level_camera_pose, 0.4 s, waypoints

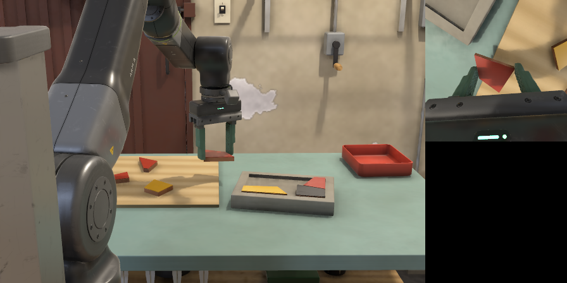R 5 363 1171, 0 100 0, -88 0 -48, 62. Base. Camera 436, 0 28 96, 100 1 0
R501591543500600500412500452062 B500500500

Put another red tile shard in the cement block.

R515591528500600500407500463057
